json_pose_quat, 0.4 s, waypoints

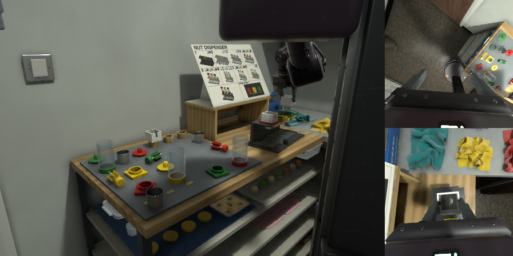R 20 -774 184, -14 -36 -92, -93 37 0, 49. L 519 202 458, 0 0 -100, 0 -100 0, 110. Base. Camera 27 487 411, 33 -90 -30, -94 -34 -1
{"right": {"position": [0.020, -0.774, 0.184], "rotation": [0.163, 0.549, -0.812, 0.111], "gripper": 0.049}, "left": {"position": [0.519, 0.202, 0.458], "rotation": [0.000, -1.000, 0.000, 0.000], "gripper": 0.110}, "base": [0.000, 0.000, 0.000]}

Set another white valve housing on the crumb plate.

{"right": {"position": [0.020, -0.773, 0.180], "gripper": 0.040}, "left": {"rotation": [0.000, -1.000, 0.000, 0.001]}}
